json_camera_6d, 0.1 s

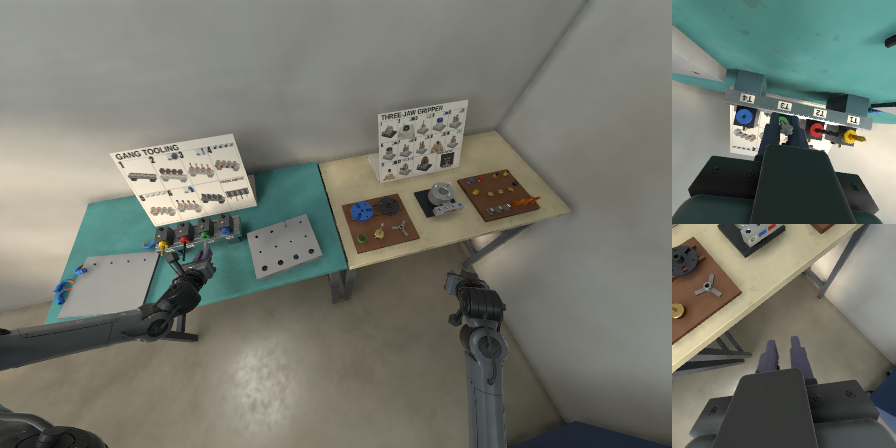R 380 165 705, 26 -8 96, 95 20 -24, 20. L -457 105 784, -21 -45 87, -96 24 -11, 15. Base. Head 15 60. Camera 1675, 0 -51 -86
{"right": {"position": [0.380, 0.165, 0.705], "rotation": [0.171, -0.977, -0.128, 0.950, 0.198, -0.243], "gripper": 0.020}, "left": {"position": [-0.457, 0.105, 0.784], "rotation": [0.158, 0.859, 0.487, -0.965, 0.239, -0.108], "gripper": 0.015}, "base": [0.000, 0.000, 0.000], "head": [0.260, 1.039]}

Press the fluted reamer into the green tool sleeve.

{"right": {"position": [0.380, 0.165, 0.705], "rotation": [0.171, -0.977, -0.128, 0.950, 0.198, -0.243], "gripper": 0.020}, "left": {"position": [-0.460, 0.101, 0.786], "rotation": [0.131, 0.858, 0.497, -0.968, 0.220, -0.124], "gripper": 0.000}, "base": [0.000, 0.000, 0.000], "head": [0.259, 1.039]}
